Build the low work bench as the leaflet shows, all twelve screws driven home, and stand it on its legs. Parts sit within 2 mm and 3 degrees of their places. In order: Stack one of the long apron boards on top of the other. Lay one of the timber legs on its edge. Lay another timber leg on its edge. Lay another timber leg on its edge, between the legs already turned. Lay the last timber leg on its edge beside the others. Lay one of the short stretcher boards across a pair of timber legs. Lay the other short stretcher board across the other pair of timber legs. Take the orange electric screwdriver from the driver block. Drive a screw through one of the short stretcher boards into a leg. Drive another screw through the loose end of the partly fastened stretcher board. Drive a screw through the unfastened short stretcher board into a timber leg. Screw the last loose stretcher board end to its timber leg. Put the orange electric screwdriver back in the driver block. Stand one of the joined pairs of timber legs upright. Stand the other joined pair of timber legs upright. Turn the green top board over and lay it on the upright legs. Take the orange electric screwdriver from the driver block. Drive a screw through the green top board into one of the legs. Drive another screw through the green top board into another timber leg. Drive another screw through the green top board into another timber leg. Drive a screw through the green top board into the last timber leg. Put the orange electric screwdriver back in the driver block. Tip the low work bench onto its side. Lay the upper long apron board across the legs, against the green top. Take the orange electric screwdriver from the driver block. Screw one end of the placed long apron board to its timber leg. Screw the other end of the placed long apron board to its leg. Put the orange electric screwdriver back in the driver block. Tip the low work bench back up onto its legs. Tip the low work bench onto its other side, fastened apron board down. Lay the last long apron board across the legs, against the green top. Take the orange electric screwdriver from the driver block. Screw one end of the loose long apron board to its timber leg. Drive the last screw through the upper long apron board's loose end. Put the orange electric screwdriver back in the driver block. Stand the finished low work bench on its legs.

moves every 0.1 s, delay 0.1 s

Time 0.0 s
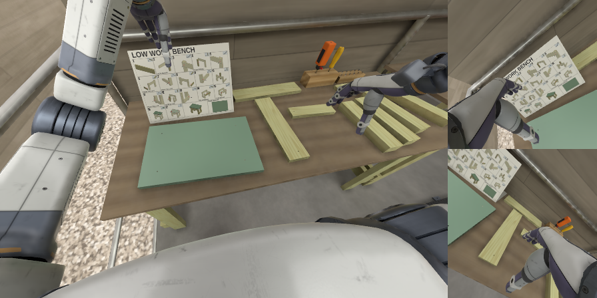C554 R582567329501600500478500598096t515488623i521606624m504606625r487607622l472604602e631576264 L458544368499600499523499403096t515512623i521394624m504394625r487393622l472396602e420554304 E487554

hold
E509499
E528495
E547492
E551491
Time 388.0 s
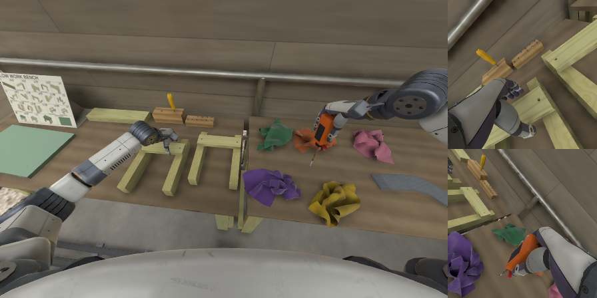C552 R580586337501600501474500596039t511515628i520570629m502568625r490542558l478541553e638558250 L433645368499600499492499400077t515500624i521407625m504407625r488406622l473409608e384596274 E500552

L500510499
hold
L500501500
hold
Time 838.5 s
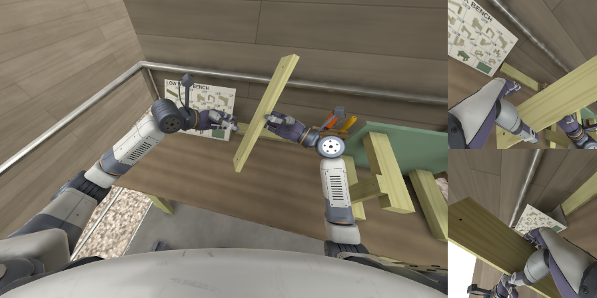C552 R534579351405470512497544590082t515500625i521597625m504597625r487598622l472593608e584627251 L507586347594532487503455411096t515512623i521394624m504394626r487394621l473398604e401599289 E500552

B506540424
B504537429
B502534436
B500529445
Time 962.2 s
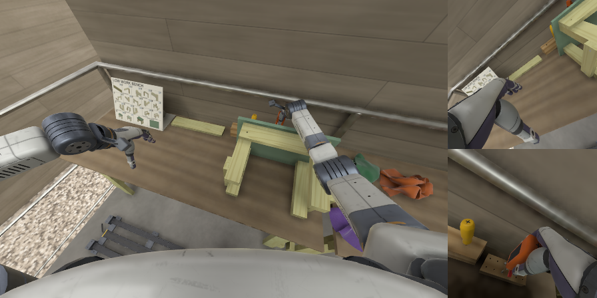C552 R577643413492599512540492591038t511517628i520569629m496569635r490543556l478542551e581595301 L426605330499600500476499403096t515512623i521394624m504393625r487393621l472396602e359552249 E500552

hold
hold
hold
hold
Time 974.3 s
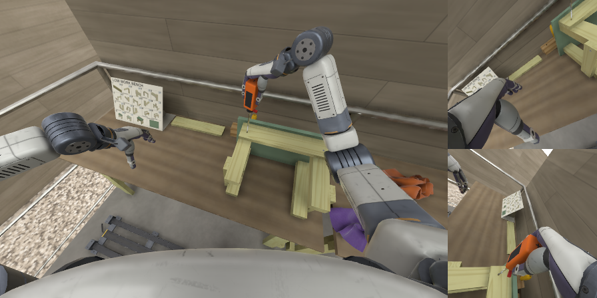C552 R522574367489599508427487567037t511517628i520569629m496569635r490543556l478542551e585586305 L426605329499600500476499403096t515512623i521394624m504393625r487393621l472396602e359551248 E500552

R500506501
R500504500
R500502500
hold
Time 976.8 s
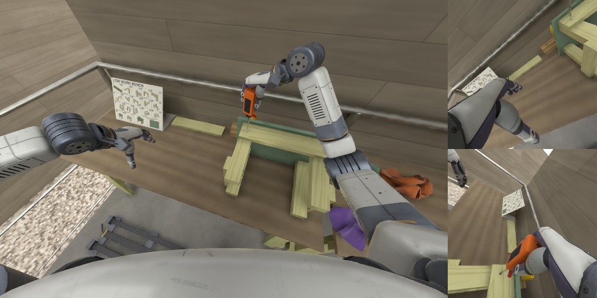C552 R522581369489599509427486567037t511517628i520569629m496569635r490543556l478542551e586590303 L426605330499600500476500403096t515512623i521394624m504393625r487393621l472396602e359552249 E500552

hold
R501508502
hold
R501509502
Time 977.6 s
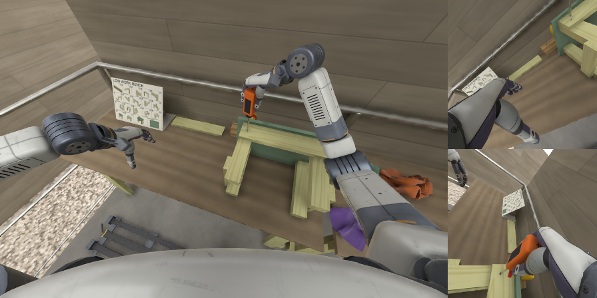C552 R522582369489599509427486567037t511516628i520569629m496569635r490543556l478542551e586590303 L426605330499600500476500403096t515512623i521394624m504393625r487393621l472396602e359552249 E500552

hold
hold
R501510503
hold
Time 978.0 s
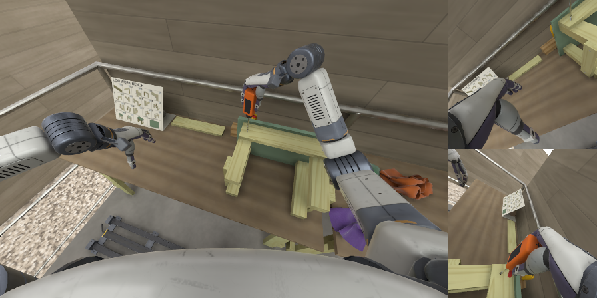C552 R522582369489599509427486567037t511516628i520569629m496569635r490543556l478542551e586590303 L426605330499600500476500403096t515512623i521394624m504393625r487393621l472396602e359552249 E500552

hold
R501510503
R501511503
R501511502
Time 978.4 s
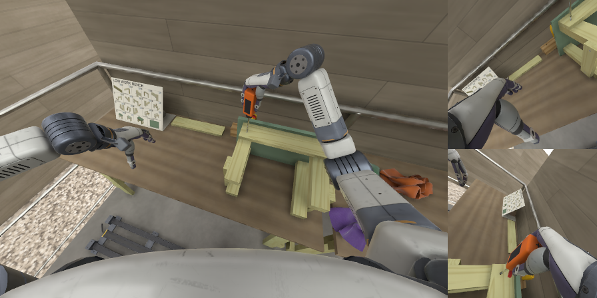C552 R522582369489599509427486567037t511516628i520569629m496569635r490543556l478542551e586591303 L426605330499600500476500403096t515512623i521394624m504393625r487393621l472396602e359552249 E500552

hold
R501511502
hold
R501512502
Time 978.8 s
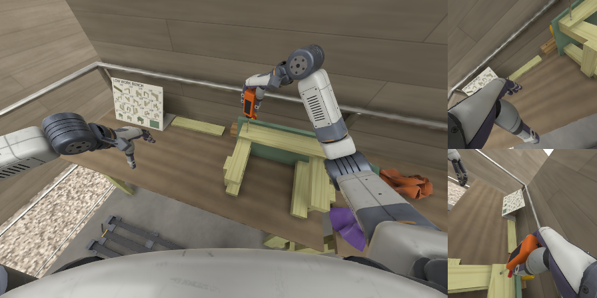C552 R522582369489599509427486567037t511517628i520569629m496569635r490543556l478542551e586591303 L426605330499600500476500403096t515512623i521394624m504393625r487393621l472396602e359552249 E500552

R501512503
hold
hold
R501512503
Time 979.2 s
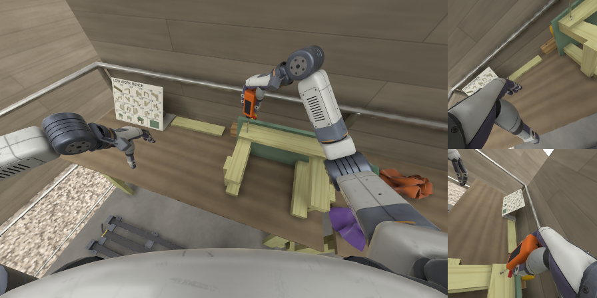C551 R522583369489599509427486567037t511517628i520569629m496569635r490543556l478542551e586591303 L426605330499600500476500403096t515512623i521394624m504393625r487393621l472396602e359552250 E500552

R501513503
R501513503
hold
R501513504
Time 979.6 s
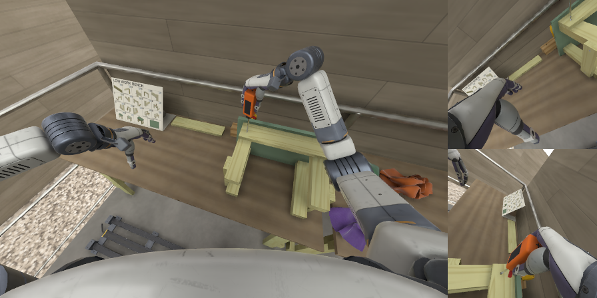C551 R522583369489599509427486567037t510517628i520569629m496569635r490543556l478542551e586591303 L426605330499600500476500403096t515512623i521394624m504393625r487393621l472396602e359552250 E500552

R501514504
hold
R501514503m503488498
R501514503
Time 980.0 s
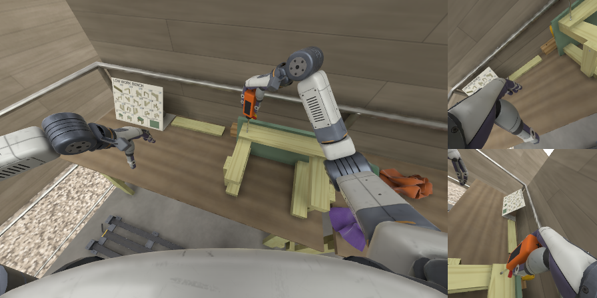C551 R522583369489599509427486567037t510516628i520569629m496569635r490543556l478542551e586591303 L426605330499600500476500403096t515512623i521394624m504393625r487393621l472396602e359552250 E500552

R501514503m503487498
R501515504
hold
hold
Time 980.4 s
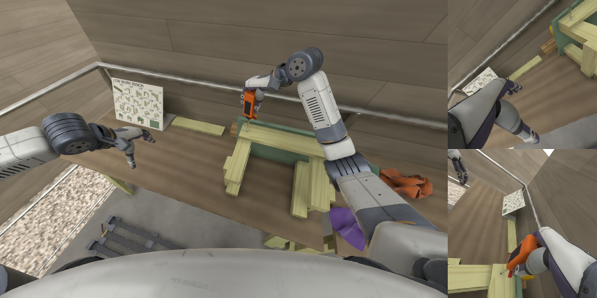C551 R522584369489599509427486566037t510516628i520569629m496569636r490543556l478542551e586592302 L426605330499600500476500403096t515512623i521394624m504393625r487393621l472396602e359552250 E500552

R501515504
hold
R501515503
R501515503
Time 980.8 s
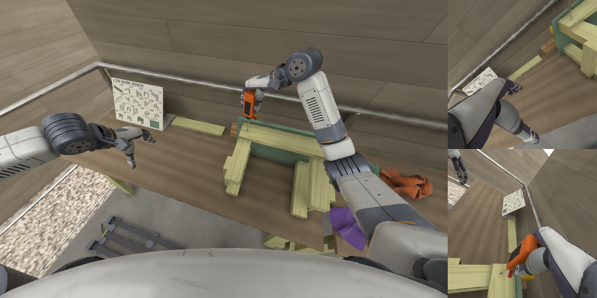C551 R522584369489599509427486566037t510516628i520569629m496569636r490543556l478542551e586592302 L426605330499600500476500403096t515512623i521394624m504393625r487393621l472396602e359552250 E500552

R502516503
hold
R502516504
hold
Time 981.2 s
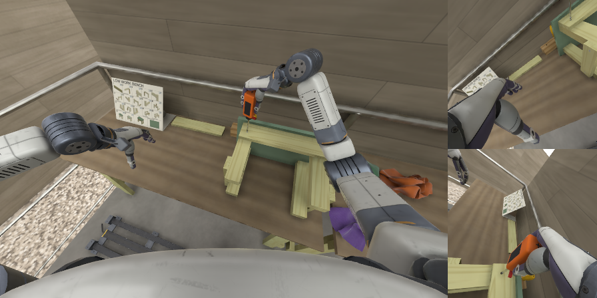C551 R522584369489599510426486566037t510516628i520569629m496569636r490543556l478542551e587592302 L426605330499600500476500403096t515512623i521394624m504393625r487393621l472396602e359552250 E500552

hold
hold
R501516504
R502516504
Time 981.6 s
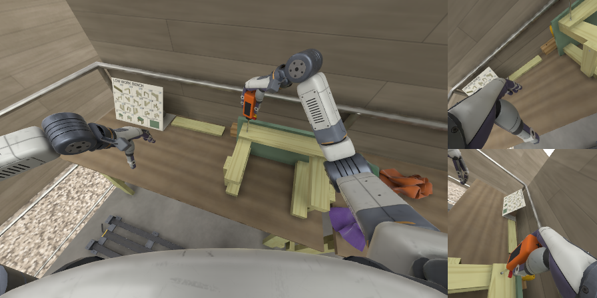C551 R522584369489599509426486566037t510516628i520569629m496569636r490543556l478542551e587592302 L426605330499600500476500403096t515512623i521394624m504393625r487393621l472396602e359552250 E500552

hold
R502515504
hold
R502515505
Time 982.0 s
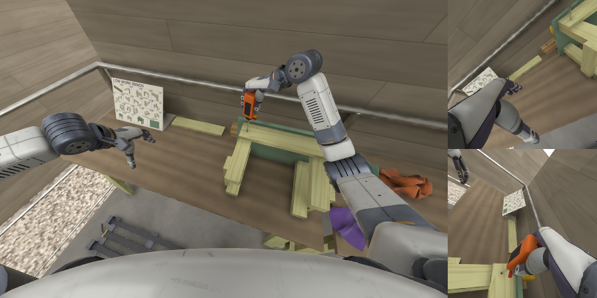C551 R522585369489599509426486566037t510516628i520569629m496569636r490543556l478542551e587592302 L426605330499600500476500403096t515512623i521394624m504393625r487393621l472396602e359552250 E500552

hold
R501515504
R501515504
R501515505
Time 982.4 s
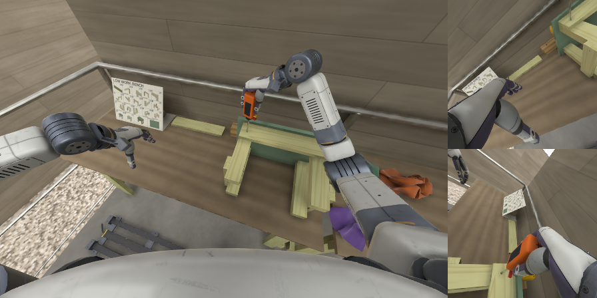C551 R522585369489599509426486566037t510516628i520569629m496569636r490543556l478542551e587592302 L426605330499600500476500403096t515512623i521394624m504393625r487393621l472396602e359552250 E500552

R502516505
hold
hold
hold
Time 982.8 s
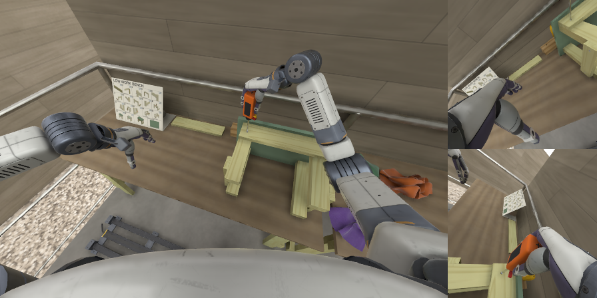C551 R522585369489599509426486566037t510516628i520569629m496569636r490543556l478542551e587592302 L426605330499600500476500403096t515512623i521394624m504393625r487393621l472396602e359552250 E500552

hold
R501516504
hold
R501516504
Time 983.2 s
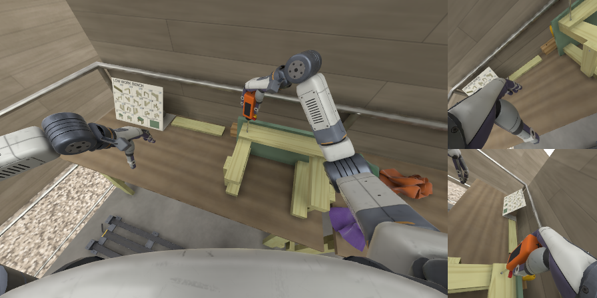C551 R522585369489599509426486566037t510516628i520569629m496569636r490543556l478542551e587592302 L426605330499600500476500403096t515512623i521394624m504393625r487393621l472396602e359552250 E500552

hold
hold
R501516505
R501517504
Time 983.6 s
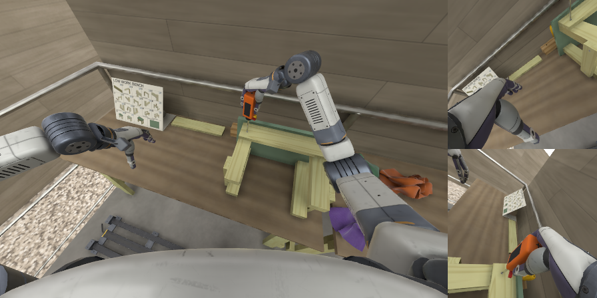C551 R522586369489599509426486566037t510516628i520569629m496569636r490543556l478542551e587592302 L426605330499600500476500403096t515512623i521394624m504393625r487393621l472396602e359552250 E500552

hold
R502517505
hold
hold
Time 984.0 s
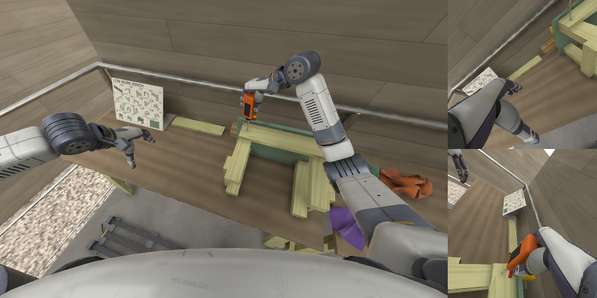C551 R522586369489599509426486566037t510516628i520568629m496569636r490543556l478542551e587593302 L426605330499600500476500403096t515512623i521394624m504393625r487393621l472396602e359552250 E500552

hold
hold
hold
R502516504
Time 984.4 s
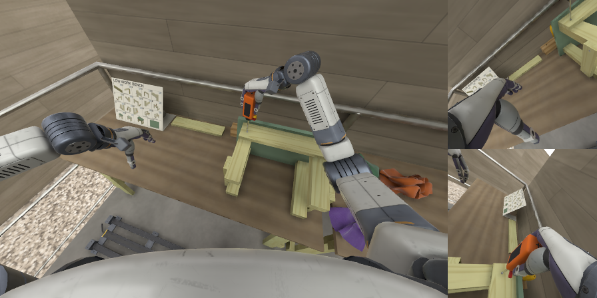C551 R522586369489599509426486566037t510516628i520569629m496569636r490543556l478542551e586593302 L426605330499600500476500403096t515512623i521394624m504393625r487393621l472396602e359552250 E500552

hold
R502516504
hold
R502517505
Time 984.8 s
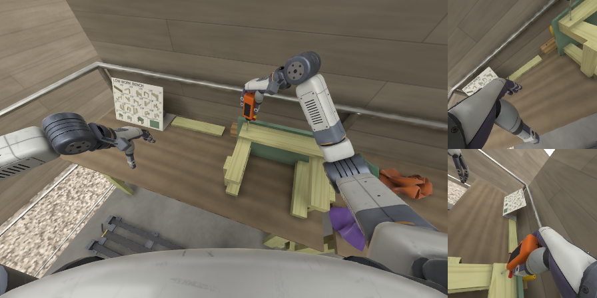C551 R522586369489599509426486566038t510516628i520569629m496569636r490543556l478542551e587593302 L426605330499600500476500403096t515512623i521394624m504393625r487393621l472396602e359552250 E500552

hold
hold
R502517504
hold
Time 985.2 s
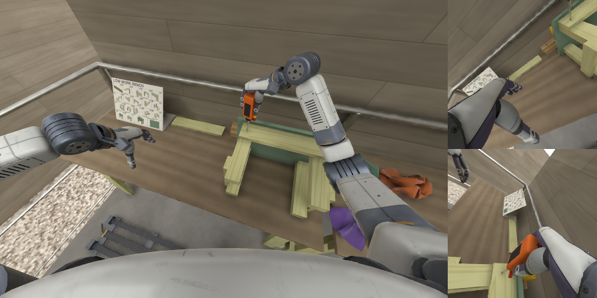C551 R522586369489599509426486566038t510516628i520569629m496569636r490543556l478542551e587593302 L426605330499600500476500403096t515512623i521394624m504393625r487393621l472396602e359552250 E500552

hold
R502517505
hold
R501517505
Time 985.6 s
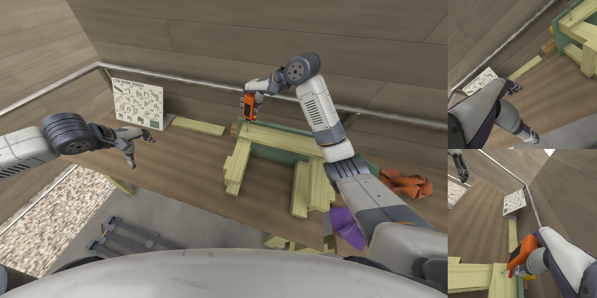C551 R522586369489599509426486566038t510516628i520569629m496569636r490543556l478542551e587593302 L426605330499600500476500403096t515512623i521394624m504393625r487393621l472396602e359552250 E500552

hold
hold
R502517505
hold
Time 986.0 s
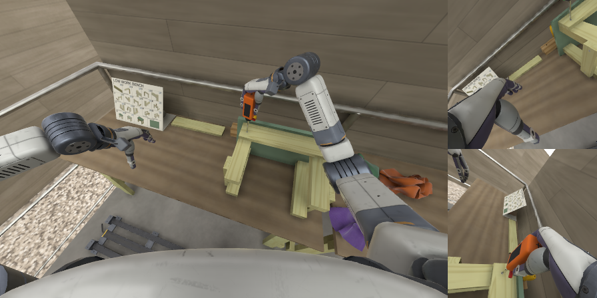C551 R522587369489599509426486566038t509516628i520568629m496569636r490543556l478542551e587593302 L426605330499600500476500403096t515512623i521394624m504393625r487393621l472396602e359552250 E500552

hold
R502518505
R502519505
R502520505
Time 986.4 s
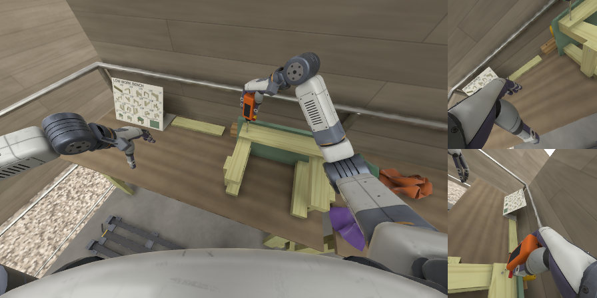C551 R522587370489599509426486566038t509516628i520568629m496569636r490543556l478542551e587593302 L426605330499600500476500403096t515512623i521394624m504393625r487393621l472396602e359552250 E500552

R502521505
hold
hold
hold
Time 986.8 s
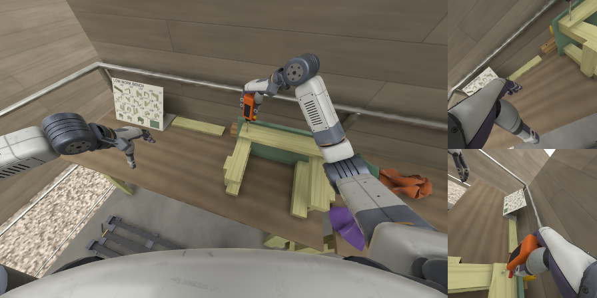C551 R522587370489599510426486566038t509516628i520568629m496569636r490543556l478542551e587593302 L426605330499600500476500403096t515512623i521394624m504393625r487393621l472396602e359552250 E500552

hold
hold
hold
hold
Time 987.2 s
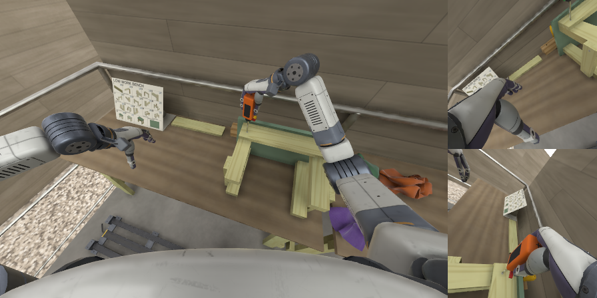C551 R522587370489599509426486565038t509516627i521568629m496569636r490544556l478542551e587593302 L426605330499600500476500403096t515512623i521394624m504393625r487393621l472396602e359552250 E500552

hold
hold
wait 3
R503514506
R503509505
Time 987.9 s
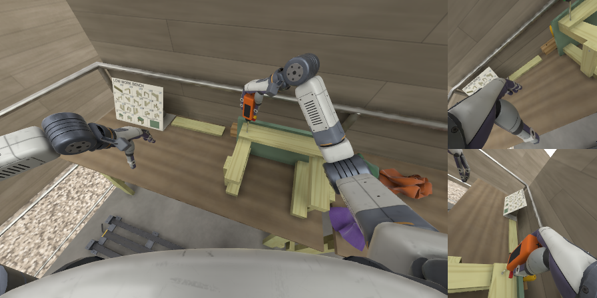C551 R522587370489599509426486565038t509516627i521568629m496569636r490544556l478542551e587593302 L426605330499600500476500403096t515512623i521394624m504393625r487393621l472396602e359552250 E500552

R503503504
R502499503
R501496501
R500493499
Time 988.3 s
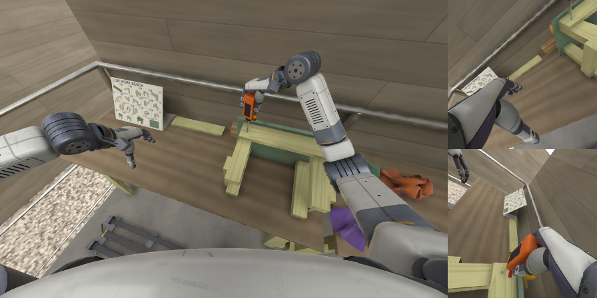C552 R522586369489599508426487566038t510516628i520569629m496569636r490543556l478542551e586592301 L426605329499600500476499403096t515512623i521394624m504393625r487393621l472396602e359551248 E500552

R499489497
R498485497500500501500
R499480499499499501500m503487498
R500475502497499502500
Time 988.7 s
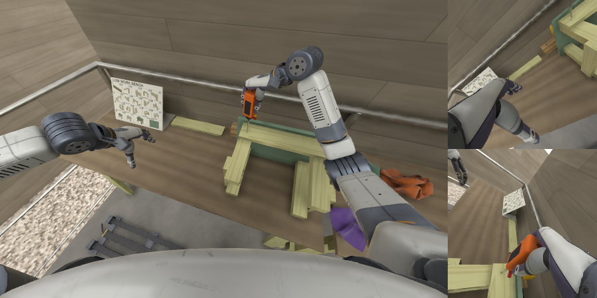C552 R522583368489599508427487567038t511516628i520569629m496569636r490543556l478542551e586591302 L426605330499600500476499403096t515512623i521394624m504393625r487393621l472396602e359551249 E500552

R501473506495500503500
R502475508493500503500t500517499
R503481509493500502500
R503488508495500502500
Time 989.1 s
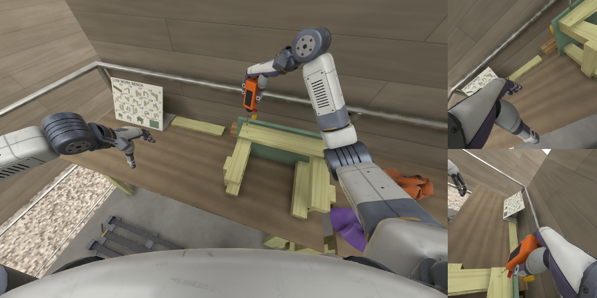C552 R522574369486599503427488567038t511516628i520569629m496568636r490543556l478542551e584584307 L426605329499600500476499403096t515512623i521394624m504393625r487393621l472396602e359551248 E500552

R502495505497500501500
hold
hold
hold
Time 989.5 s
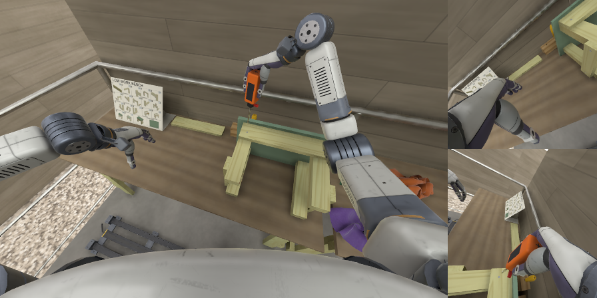C552 R523570372484599496427491568038t511516628i520569629m496568636r490543556l478542551e582580309 L426605329499600500476499403096t515512623i521394624m504393625r487393621l472396602e359551248 E500552

hold
R500500500
hold
R500501500
R500500500
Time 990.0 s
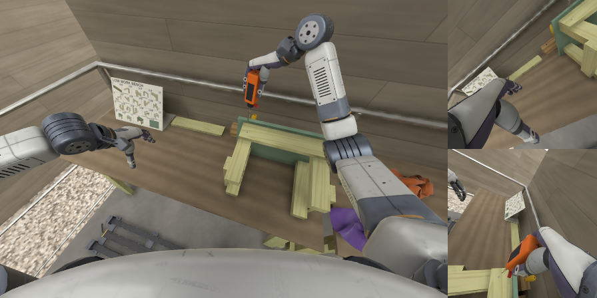C552 R523570372484599496427491568038t511516628i520569629m496568636r490543556l478542551e582580309 L426605329499600500476499403096t515512623i521394624m504393625r487393621l472396602e359551248 E500552

hold
hold
B501501501
B503508503
B507521507
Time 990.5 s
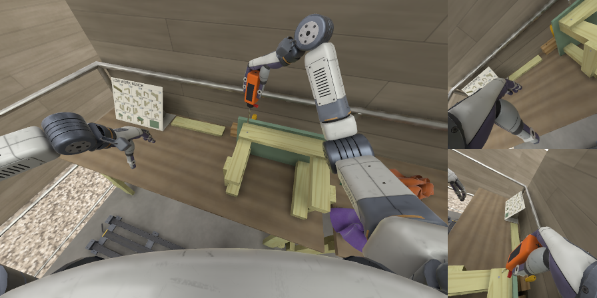C552 R523571372484599496427491568038t511516628i520569629m496568636r490543556l478542551e582580309 L426605330499600500476499403096t515512623i521394624m504393625r487393621l472396602e359552249 E500552

B512534511
B515545515
B518552518
B522557520
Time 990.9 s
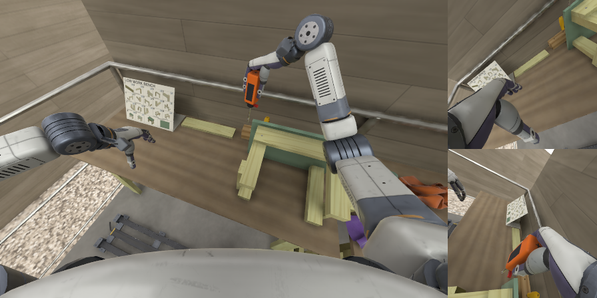C552 R523571372483599496427490568038t511516628i520569629m496568636r490543556l478542551e585580307 L426605329498600500476499403096t515512623i521394624m504393625r487393621l472396602e361551248 E500552

B523558520
B523557519
B522553518
B520546516
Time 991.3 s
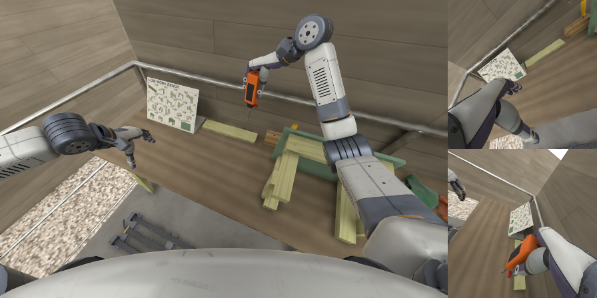C552 R523571372484599496427491568038t511516628i520569629m496568636r490543556l478542551e586580307 L426605329499600500476499403096t515512623i521394624m504393625r487393621l472396602e362551248 E500552

B516535513
B511523509
B505511504
hold
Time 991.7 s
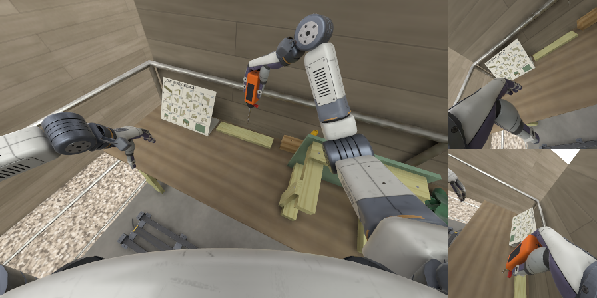C552 R523571372485599496427491568038t511516628i520569629m496568636r490543556l478542551e585580308 L426606329499600499476499403096t515512623i521394624m504393625r487393621l472396602e361551248 E500552

hold
hold
hold
hold
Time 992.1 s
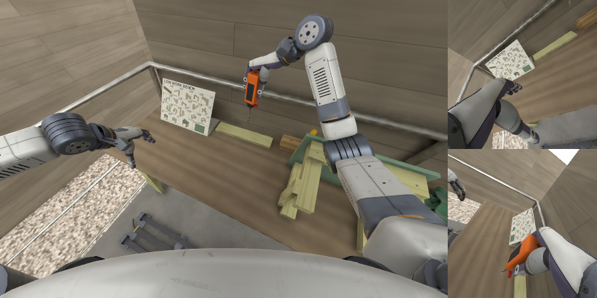C552 R523570372484599496427490568038t511516628i520569629m496568636r490543556l478542551e581580309 L426605330499600500476499403096t515512623i521394624m504393625r487393621l472396602e358552249 E500552

hold
hold
hold
R506502501500503500500
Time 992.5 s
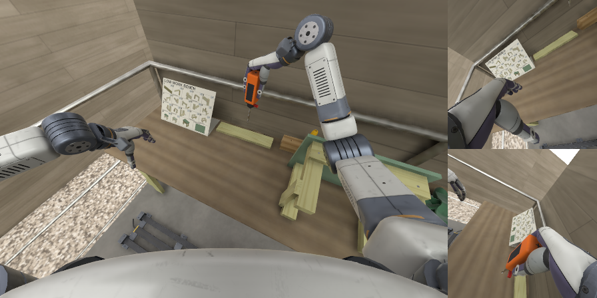C552 R523571372484599496427491568038t511516628i520569629m496568636r490543556l478542551e583580309 L426605329499600500476499403096t515512623i521394624m504393625r487393621l472396602e359551248 E500552

R511506505500507501500
R522513509500513501500
R531518511500518501500
R539525513500523500500
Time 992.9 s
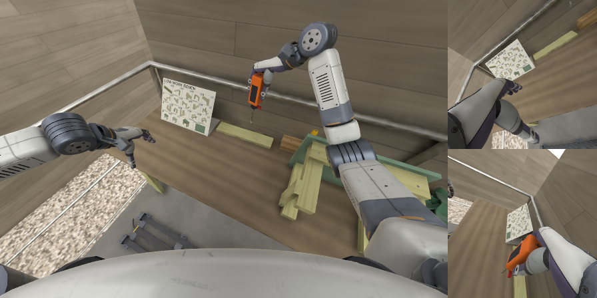C552 R529574375483598498436490576038t511516628i520569629m496568636r490543556l478542551e585583307 L426605329499600500476499403096t515512623i521394624m504393625r487393621l472396602e359551248 E500552

R543528514501525500500
R544530515500526500500
R543530516500526499500
R542529517500526499500
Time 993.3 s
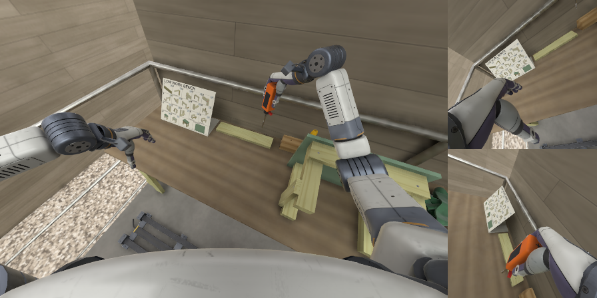C552 R546586381482598504466490594038t511516628i520569629m496568636r490543556l478542551e593590299 L426605330499600500476499403096t515512623i521394624m504393625r487393621l472396602e359552248 E500552

R542528518500526499500
R541527517500526500500
R540527516500527500500
R540529516500527499500
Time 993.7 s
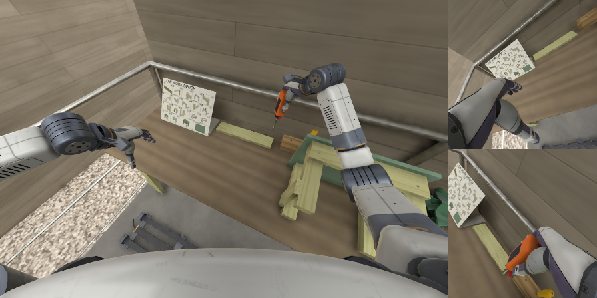C552 R563598389485598509502491600038t511516628i520569629m496568636r490543556l478542551e596594294 L426605329499600500476499403096t515512623i521394624m504393625r487393621l472396602e359551248 E500552

R541529516500526499500
R542529516500526499500
R543528516501526500500
R543528517501527500500
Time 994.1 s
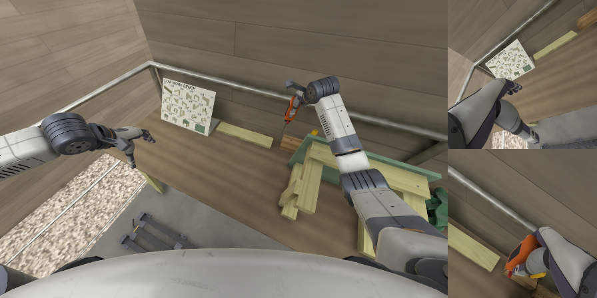C552 R578609395489599513534491594038t511516628i520569629m496568636r490543556l478542551e596597291 L426605329499600500476499403096t515512623i521394624m504393625r487393621l472396602e359551248 E500552

R542529517500527499500
R539528517500525499500
R535527516500523499500
R527524512500518499500
